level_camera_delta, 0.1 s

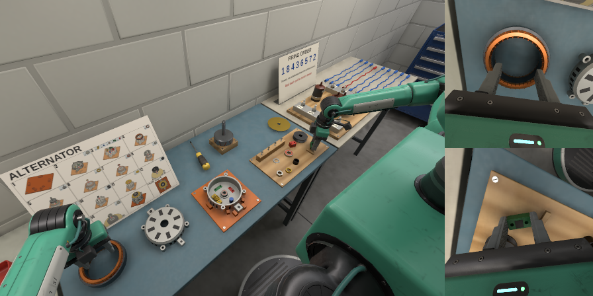R 441 680 703, 0 100 0, -26 -1 -96, 37. L -347 638 195, 0 100 0, 77 0 64, 56. Base. Camera 700, 1 71 70, 100 -1 0

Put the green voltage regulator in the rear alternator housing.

R497486498501503501490 L500500500 B500500500
